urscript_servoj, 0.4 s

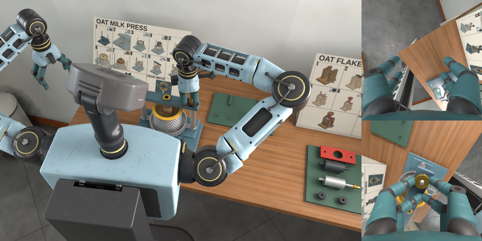R joints 131 48 -108 123 -61 87 54, 362 -146 245, 1 -1 -100, -96 -27 -1, 22, tips 18 -18 130, 19 20 131, -19 5 126, -19 -5 126. L joints 110 73 -85 111 -75 111 3, 402 328 270, 0 0 -100, 79 -61 0, 84, tips 18 50 131, 19 -50 131, -19 -50 131, -19 50 131. Torso joints 691. Base. Camera -347 -229 1083, 59 9 -80, 13 -99 -2
servoj([2.2905, 0.8376, -1.8904, 2.1458, -1.0675, 1.5260, 0.9450]) # right
rq_move(206) # right
set_thumb([0.018, -0.018, 0.130]) # right
set_index([0.019, 0.020, 0.131]) # right
set_middle([-0.019, 0.005, 0.126]) # right
set_ring([-0.019, -0.005, 0.126]) # right
servoj([1.9247, 1.2824, -1.4820, 1.9402, -1.3120, 1.9312, 0.0469]) # left
rq_move(64) # left
set_thumb([0.018, 0.050, 0.131]) # left
set_index([0.019, -0.050, 0.131]) # left
set_middle([-0.019, -0.050, 0.131]) # left
set_ring([-0.019, 0.050, 0.131]) # left
set_torso([0.691])
set_base([0.000, 0.000, 0.0000])

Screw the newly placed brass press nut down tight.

servoj([2.3116, 0.8139, -1.9212, 2.1204, -1.0580, 1.5145, 1.2477]) # right
rq_move(240) # right
set_thumb([0.018, 0.001, 0.123]) # right
set_index([0.018, -0.011, 0.116]) # right
set_middle([-0.019, -0.009, 0.118]) # right
set_ring([-0.019, 0.009, 0.118]) # right
servoj([1.9248, 1.2836, -1.4818, 1.9410, -1.3117, 1.9311, 0.0466]) # left
set_index([0.019, -0.050, 0.132]) # left
set_base([0.000, 0.000, 0.0004])
